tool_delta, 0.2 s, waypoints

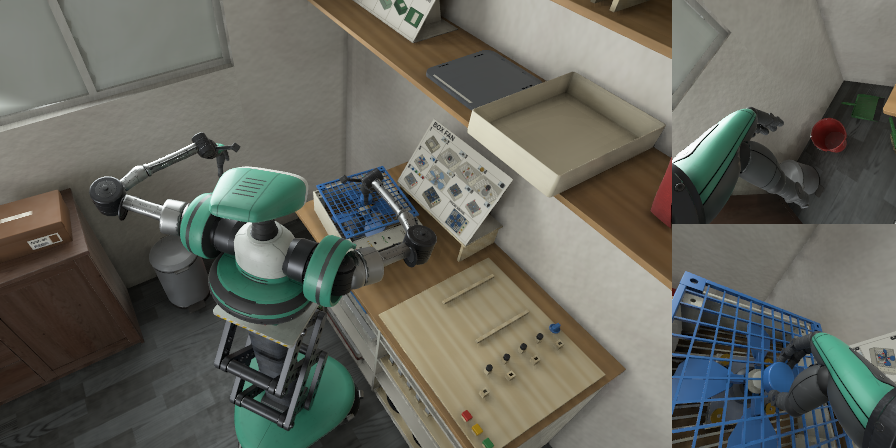R 113 1321 1331, 0 100 0, 6 0 100, 38, tips 16 20 124, 24 73 125, 6 73 125, -10 43 56, -22 42 51. L -427 1176 1339, 0 100 0, 0 0 -100, 96, tips 15 12 123, 21 -106 124, 4 -106 125, -13 -107 122, -28 -104 102. Base. Camera 2271, 0 74 67, 100 1 0

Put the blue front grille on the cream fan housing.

R504510517499500500485t503535488i498481495m500482494r500500501l500500500 L500501500 B500500500
